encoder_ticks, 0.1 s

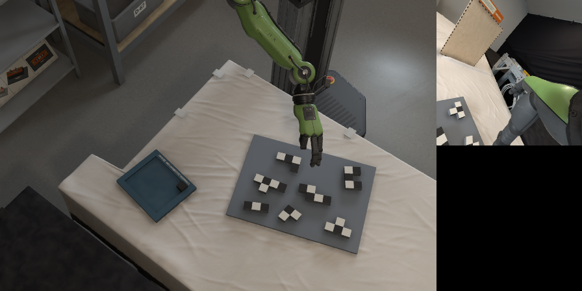R joints -29 73 100 -38 81, 443 -558 309, 24 -27 -93, 86 -40 33, 96, tips 15 -12 123, 23 106 124, 6 106 125, -10 40 66. Torso joints 888. Base. Camera 969 -1272 1753, -42 31 -86, 61 79 -1
1719,2881,3182,1617,2971,96,15,-12,123,23,106,124,6,106,125,-10,40,66,888,0,0,2048

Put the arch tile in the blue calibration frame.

1820,2753,3174,1517,2865,96,15,-12,123,23,106,124,5,106,125,-10,39,67,888,0,0,2048
